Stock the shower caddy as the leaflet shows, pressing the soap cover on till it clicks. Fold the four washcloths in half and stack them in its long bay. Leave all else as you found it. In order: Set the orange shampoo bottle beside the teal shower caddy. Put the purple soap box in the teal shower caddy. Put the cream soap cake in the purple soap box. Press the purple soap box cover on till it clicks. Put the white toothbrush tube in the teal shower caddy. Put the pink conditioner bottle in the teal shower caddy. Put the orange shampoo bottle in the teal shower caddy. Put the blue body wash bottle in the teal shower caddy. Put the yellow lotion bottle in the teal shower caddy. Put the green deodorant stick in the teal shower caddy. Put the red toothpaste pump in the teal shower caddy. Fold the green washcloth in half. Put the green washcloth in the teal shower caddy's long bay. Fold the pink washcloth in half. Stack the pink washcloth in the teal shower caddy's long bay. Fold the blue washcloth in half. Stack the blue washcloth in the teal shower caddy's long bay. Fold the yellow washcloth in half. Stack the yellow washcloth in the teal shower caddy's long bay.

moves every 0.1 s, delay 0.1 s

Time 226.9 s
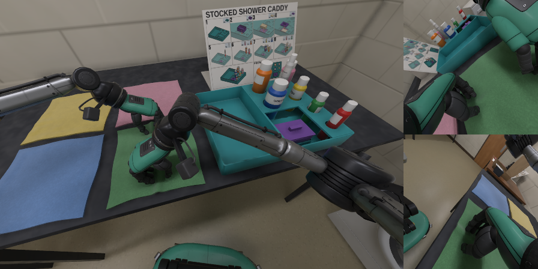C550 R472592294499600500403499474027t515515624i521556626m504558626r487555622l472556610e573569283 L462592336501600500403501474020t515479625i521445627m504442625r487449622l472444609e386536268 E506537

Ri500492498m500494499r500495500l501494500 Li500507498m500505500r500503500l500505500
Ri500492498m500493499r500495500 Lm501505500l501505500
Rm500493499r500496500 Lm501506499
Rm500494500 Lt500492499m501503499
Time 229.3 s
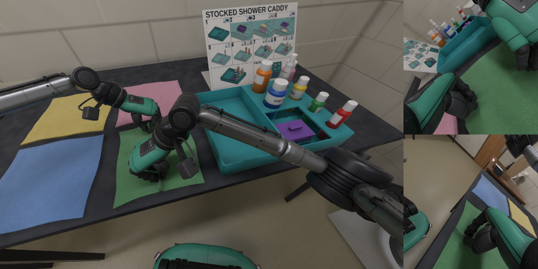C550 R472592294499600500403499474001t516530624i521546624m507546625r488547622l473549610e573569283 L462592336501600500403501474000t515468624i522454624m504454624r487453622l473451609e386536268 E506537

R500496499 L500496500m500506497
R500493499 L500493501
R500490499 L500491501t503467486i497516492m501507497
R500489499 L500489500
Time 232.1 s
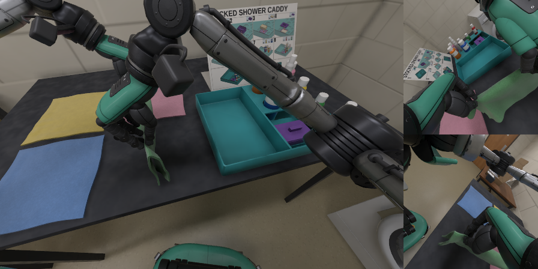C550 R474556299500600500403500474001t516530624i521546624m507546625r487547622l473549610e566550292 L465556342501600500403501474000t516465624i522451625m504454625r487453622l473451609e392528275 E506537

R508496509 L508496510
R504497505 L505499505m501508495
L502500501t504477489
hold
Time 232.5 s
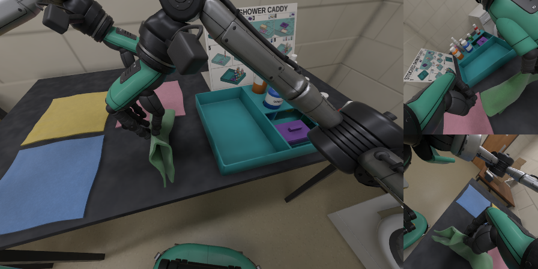C550 R476555302500600500403500474001t516530624i521546624m508546625r487547622l473549610e567549292 L468554345500600500403500474000t514458622i521453625m505456624r487453622l473451609e394527278 E506537

R500500499
Li498513493m500502496r500496500l500496500
hold
hold
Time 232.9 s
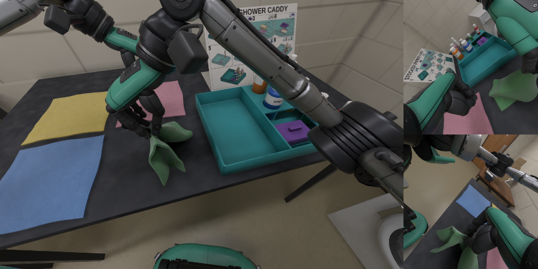C550 R476555302500600500403500474001t516530624i521546624m508546625r487547622l473549610e568549292 L468554345501600500403501474000t515457622i521451625m505454624r487452621l473450609e394528278 E506537

Li499516492
hold
hold
hold
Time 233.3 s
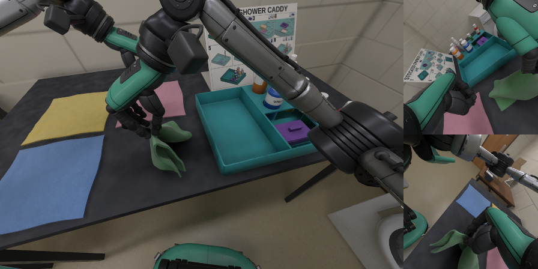C550 R476555302500600500403500474001t516530624i521546624m508546625r487547622l473549610e568549292 L468555345501600500403501474000t514456622i520450625m505453624r487449622l473447609e394528278 E506537

hold
hold
hold
hold
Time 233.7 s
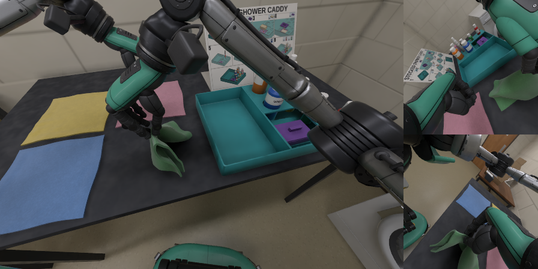C550 R476555302500600500403500474001t516530624i521546624m508546625r487547622l473549610e568549292 L468555345501600500403501474000t514456622i520450625m505453624r487449622l473447609e394528278 E506537

hold
hold
R499501497 L501501500500503500500t504480490i499515493m500504498r500499500l499499500
R498503493 L501504500500506500500t502494497i500501499m499492501r499490502l497490502
R496505491 L501506500500507500500t500521504i501475503m499473504r499478502l497475503
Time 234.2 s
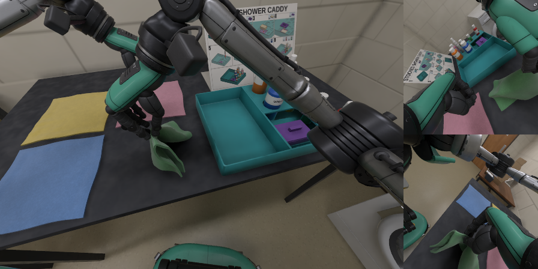C550 R476556300500600500403500474001t516530624i521546624m508546625r487547622l473549610e568550292 L468555345501600500402501478000t515456621i521449625m505451624r487447622l472445610e394528279 E506537

R496505490 L501506500500508500500t501534504i502463501m499464502r500468501l499470501
R495505489 L502506499500509500500t500539503i501468501r501475499l502477499
R495505490 L503506499500509500500i499484498l502487497
R495506490 L504505499500508500500i499493498m500491499r500491498l502491497e505499506
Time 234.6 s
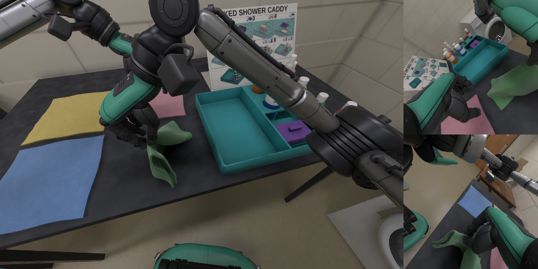C550 R474558296500600500403500474001t516530624i521546624m508546625r487547622l473549610e567551291 L469558345501600500400501491061t515492625i522415627m504417626r487416623l472415611e396529281 E506537

R496506491 L504505499500508500500r500494499l501493498e505498506
R496506492 L505505499500507501500
R496506493 L506505498500506500500
R496506493 L506504497500506500500
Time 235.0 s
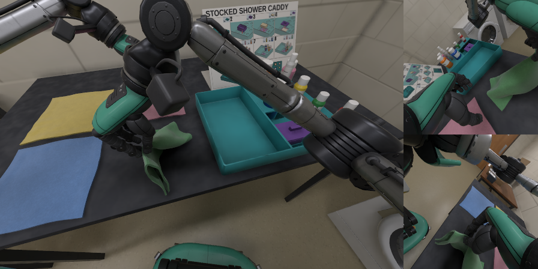C550 R472560292500600500403500474001t516530624i521546624m508546625r487547622l473549610e566553291 L471560344500600500400500501070t515496625i521411625m504411625r487410622l472408608e398528283 E506537

R497505494 L505503497500505500500
R498504495 L505503498500504500500
R498503496 L504503498500504500500
R499502498
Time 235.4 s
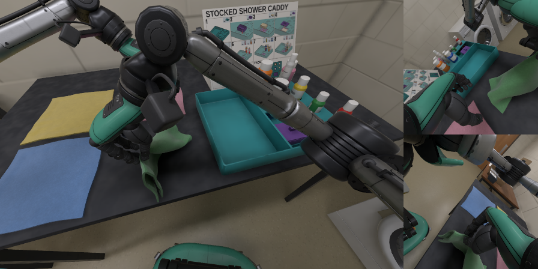C550 R471562290500600500403500474001t516530624i521546624m508546625r487547622l473549610e566554291 L473561343500600500400500508070t515496625i521411625m504411625r487410622l472408608e399529284 E506537

hold
hold
hold
hold
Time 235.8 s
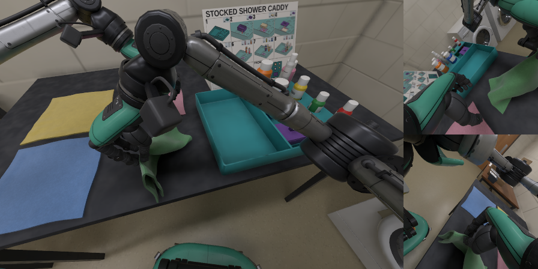C550 R471562290500600500403500474001t516530624i521546624m508546625r487547622l473549610e566554291 L473561343500600500400500509070t515496625i521411625m504411625r487410622l472408608e400529284 E506537

hold
L505505493500504500500t500501500i500499500m500499500r500499500l500499500
L510510486500508500500
L513515482500510500500
L515518480500511500500
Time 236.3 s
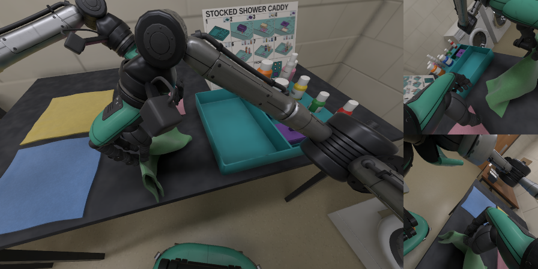C550 R471562290500600500403500474001t516530624i521546624m508546625r487547622l473549610e566554291 L477565339500600500402500518072t515497625i521410625m504410625r487410622l473408608e400531285 E506537

L515521480500512500500
L514522481500512500500
L513521483500511500500
L512521484500510500500e504505503
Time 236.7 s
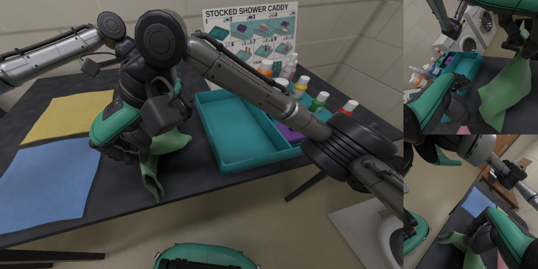C550 R471562290500600500403500474001t516530624i521546624m508546625r487547622l473549610e566554291 L483574331500600500406500535072t515497624i521410625m504410625r487410622l473409608e401535286 E506537

L510521486500508500500e503504502
L509519489500507500500
L506518493500505499500
L503517497499503499500
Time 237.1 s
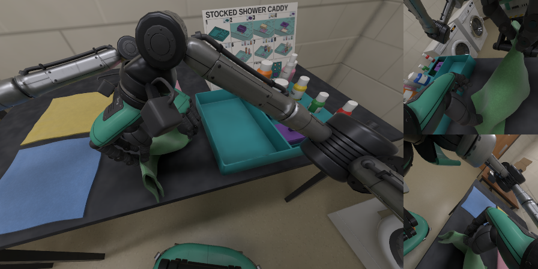C550 R471563290500600500403500474001t516530624i521546624m508546625r487547622l473549610e566554291 L486583326500600500410500545072t515497624i521410625m504410625r487410622l473409608e403537287 E506537

L500515499499501499500
L500511499
L499506499500500499500
hold
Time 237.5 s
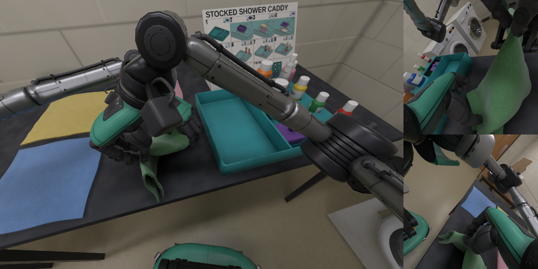C550 R471563290500600500403500474001t516530624i521546624m508546625r487547622l473549610e566554291 L487588326502600499411502546072t515497624i521410625m504410625r487410622l473409608e403540287 E506537

hold
hold
L501502500501500502500
L501505500502500504500
L501506500502500504500
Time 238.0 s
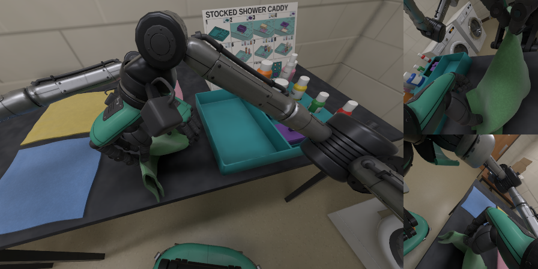C550 R471563290500600500403500474001t516530624i521546624m508546625r487547622l473549610e566554291 L487589326500600500411500546072t515497624i521410625m504410625r487410622l473409608e403540287 E506537

L501506500502500503500
L500505500501500502500
L500504499
hold
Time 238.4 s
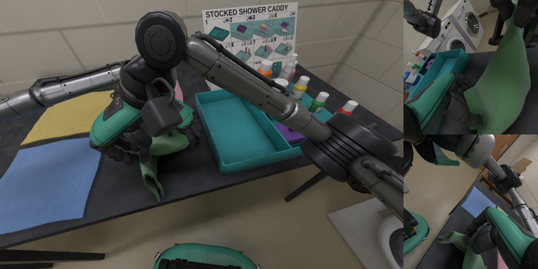C550 R471563290500600500403500474001t516530624i521546624m508546625r487547622l473549610e566554291 L486591326496600502411495545072t515497625i521410625m504410625r487410622l473409608e404540287 E506537

hold
hold
L503500499t500496500i500504500m500504500r500504500l500504501
L506500497t500491500i500509500m500509500r500510500l500510501
L508500496t500488500i500512500m500512500r500512500l500511500
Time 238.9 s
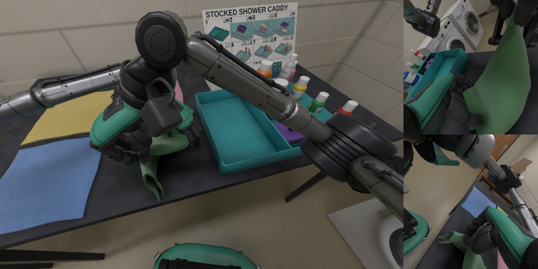C550 R471563290500600500403500474001t516530624i521546624m508546625r487547622l473549610e566554291 L487592326496600502411495545070t515497624i521412625m504412625r487411622l473412609e404540288 E506537

L507500495t500488500i500510500m500506500r500506500
L505500497500500500500t500490500i500505500m500505500r500505500l499501499
Lt501495500i500503500r500506500l499504500
Lt501483498i500509499m500507499r500507500l500505500
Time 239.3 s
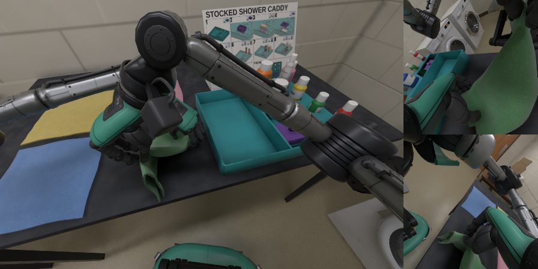C550 R471563290500600500403500474001t516530624i521546624m508546625r487547622l473549610e566554291 L490592324496600502411495545050t515487625i521423625m504421626r487421622l473420609e405540289 E506537

Lt502472494i499515497m500510498r500507500l500506500
Li499514497r500506500l500505500
L500500499t501485496i500509498m500508499r500507500l500507500
Lt500498500i500504500m500506500r500508500l500508500
